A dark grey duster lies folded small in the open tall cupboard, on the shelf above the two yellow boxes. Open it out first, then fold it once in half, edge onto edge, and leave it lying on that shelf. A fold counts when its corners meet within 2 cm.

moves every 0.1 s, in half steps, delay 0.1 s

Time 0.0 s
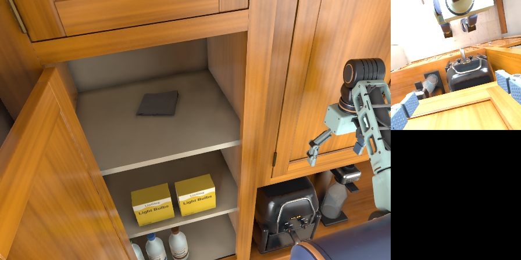C540 R592658398499600501403500476138e590631320

hold
R500494500
R500480500e500482500
R500468500e501464498
R500466500e501460496
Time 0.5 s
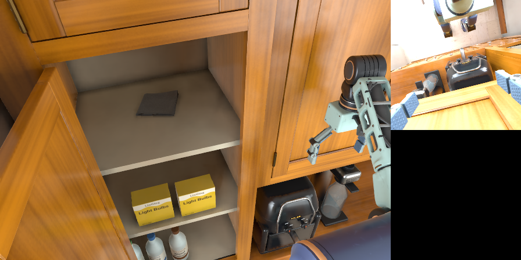C540 R592655398500600501403500476138e590630321

R500474500e501470498
R500488500
hold
hold
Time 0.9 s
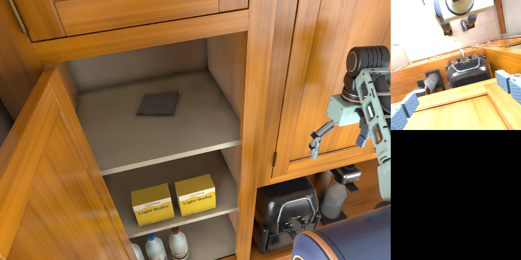C540 R592651397499600501403500476138e590623320

hold
R498498499500498500493
R489496490506484502500
R476494479511468506480
R462490463516452508500
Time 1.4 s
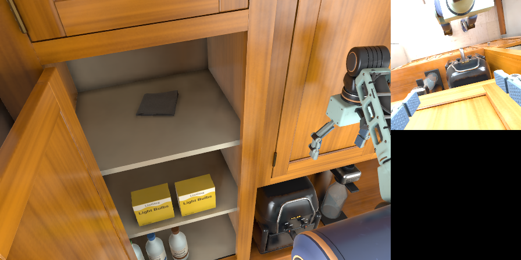C540 R592650397499600502404499472131e590623319

R451488458520440509479
R446488456522434510500
R446488454521432512479
R448488454519432511500
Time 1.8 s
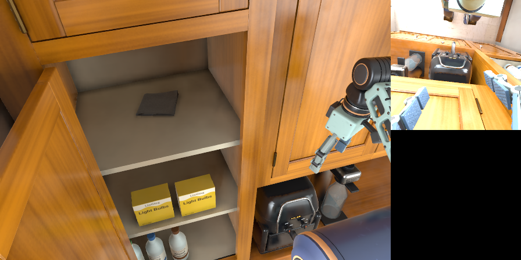C540 R582648388489598514424501435104e596626304

R448488456519434511482
R442484459522434510500
R438482459523436506488
R432478464527436503500
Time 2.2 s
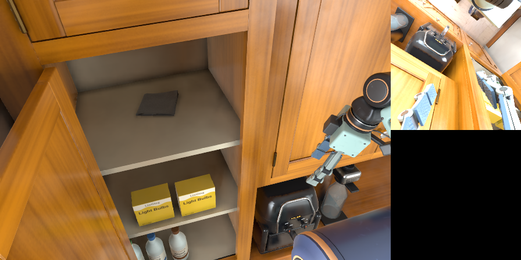C540 R570645378473594520466510407080e606630295

R424474469527436501495
R416468473532436500500
R412464478535440497500
R405462480535442495500
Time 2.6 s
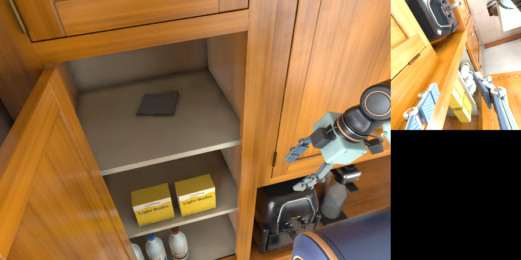C540 R553639371462589525512531406070e613632294

R400460482538442494500
R398458483541442493500
R398456483541442493500
R402458489541444493500
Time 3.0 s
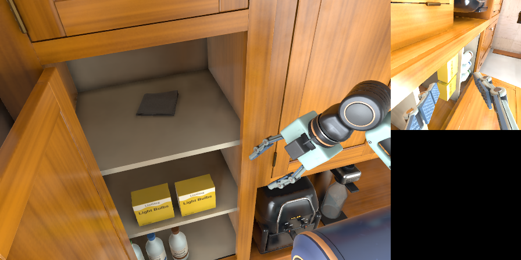C540 R532630367454583531551553433070e613630301

R405460494541444491500e480484546
R413466501543448487500e479484559
R416470509546450484500e473486558
R427476521547454480500e468488550
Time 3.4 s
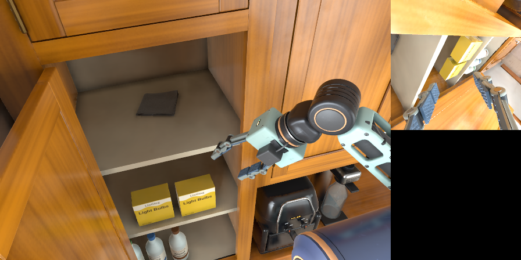C540 R511622365447577536576562478070e608627311

R434480530550458477500e466490543
R442484537553462476500e468494537
R447488543554464474500e470496530
R447488549554466474500e473496522
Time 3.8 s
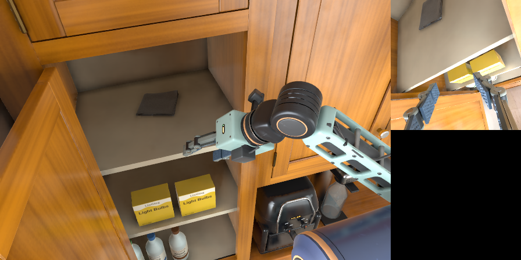C540 R496617370447571547585546526070e599624321

R446486557554466474500e472496513
R448484577548470479500
R451480597541478487500
R458480613529486495500
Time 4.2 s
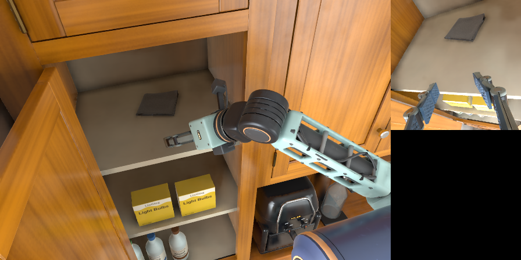C540 R484614383446560559580513559070e592623325

R465480619521494501500
R466484615517512506500
R464490608514528507500
R463498589513540507500
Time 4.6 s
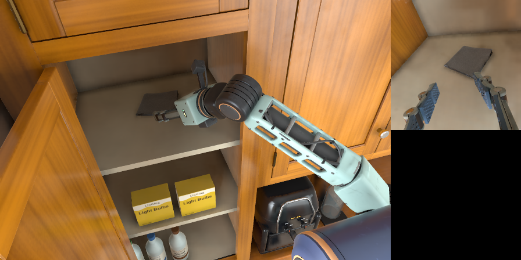C540 R475610410447549569580500561070e574624328

R468504567511546506500
R477504543507542505500
R484502528505532504500
R492502516503516503500
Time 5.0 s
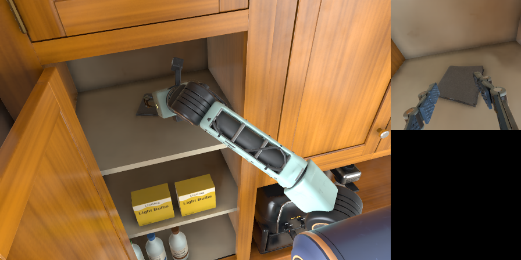C540 R469611422466544583593499538070e558628330

hold
hold
hold
R497502501500500500500
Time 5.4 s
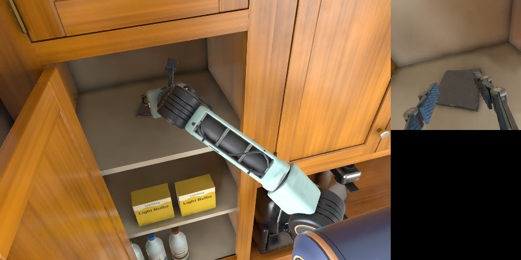C540 R468611424472542586595500531070e553630331

hold
R497504508500502500497
R493510519
R486522535500502500494
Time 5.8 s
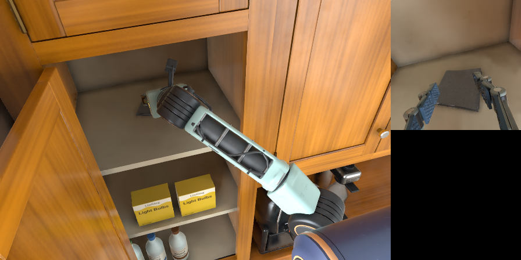C540 R467611424472542586595500531069e553630331

R483528549500504500500
R481534548500504500497
R482536540500504500500
R491530525
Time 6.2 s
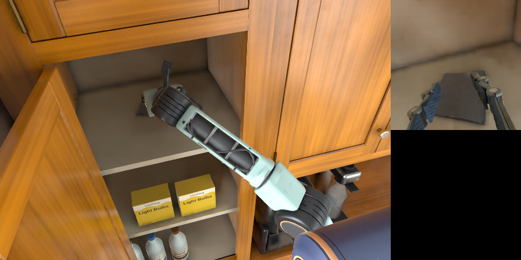C540 R463618434475543587596500528060e546634336

R497524509
R500518500
hold
hold
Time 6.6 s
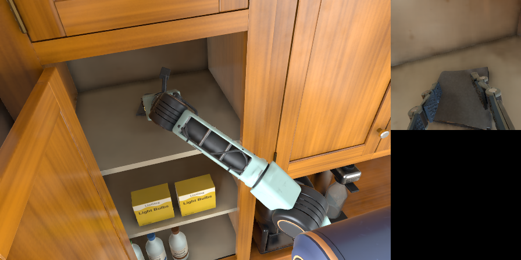C540 R462623436475542587596500527060e547633335

R502500501
hold
hold
R500502500
R500508500
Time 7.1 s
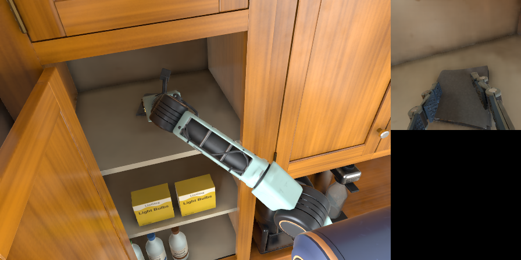C540 R463623436475542587596500527060e548633335

R500510500
R500510500
R500512500
R498514499
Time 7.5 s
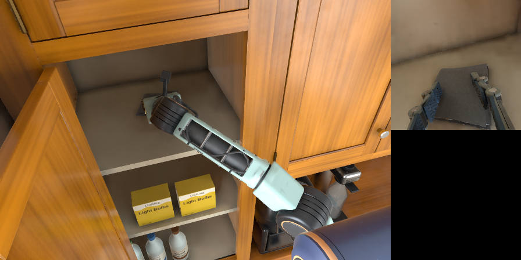C540 R463625436475542587596500527060e549632335

R500500500
hold
hold
hold
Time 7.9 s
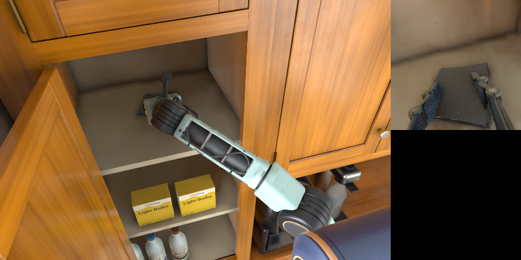C540 R463625437475542587596500527060e549632334

hold
hold
hold
R503500492
R509502480500498500500
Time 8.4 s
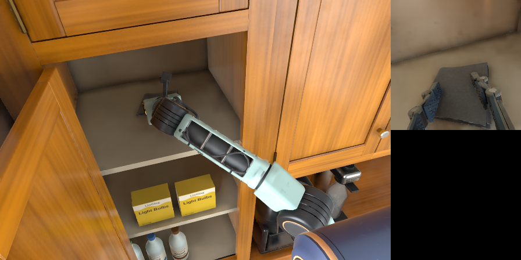C540 R463625436475542587596500527060e549632334

R519502464
R527500452500496500500
R527500448500494500500
R530500445500494500500
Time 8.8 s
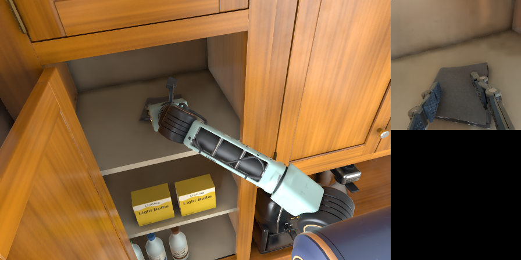C540 R467625428473542587595500530060e557628330

R530500445498496499500
R529502447498496499500
R525502454498496499500
R516500474
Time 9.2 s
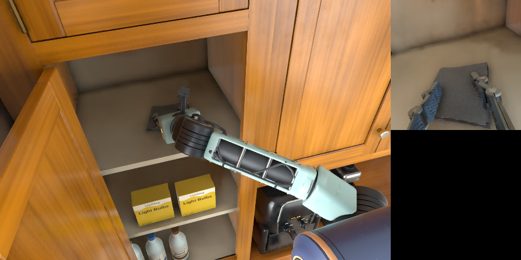C540 R473626417469542586594500534060e571624326

hold
R497502501500500500500
R502500494
R505500491500498500500
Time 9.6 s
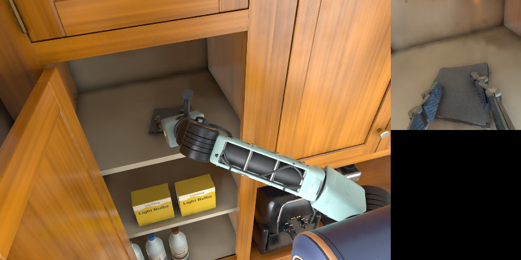C540 R475626414469542585594500534060e575624326

hold
hold
hold
R501500498
R503500491
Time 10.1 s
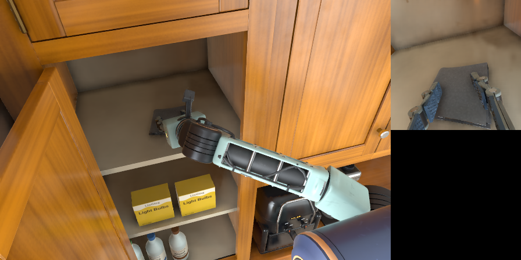C540 R475626413468542585594500535060e577624326

R503500491
hold
hold
hold
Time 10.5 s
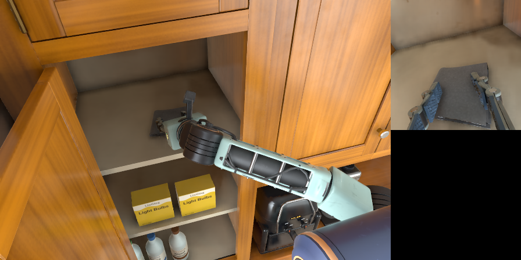C540 R476626412468542585594500535060e577624326

hold
hold
R500502500
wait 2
R500500500501500498500
hold
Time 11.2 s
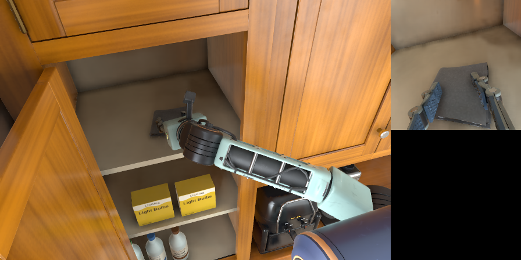C540 R476626412468542585594500535060e577624326

hold
R500502500
Re503500510
Re503500510
R504502495e503500491
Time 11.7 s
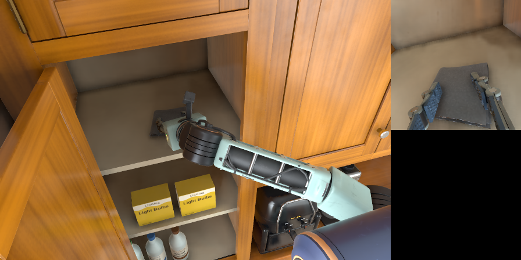C540 R476626412468542585594500535060e577624326

R503502492e503500484
Re501500485
hold
R499502497
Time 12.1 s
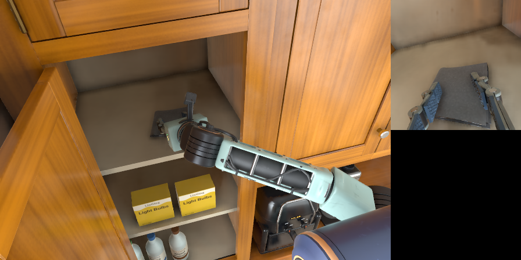C540 R476626411468542585594500535060e578623325

hold
hold
R499500502500500500500
hold
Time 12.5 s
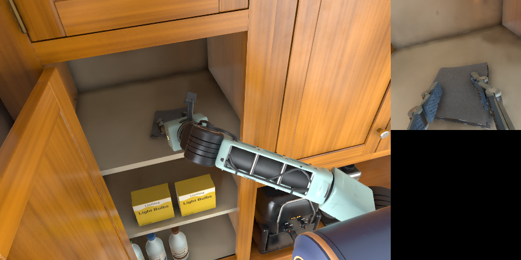C540 R477626412468542585594500535060e578623325

hold
hold
hold
R499480496
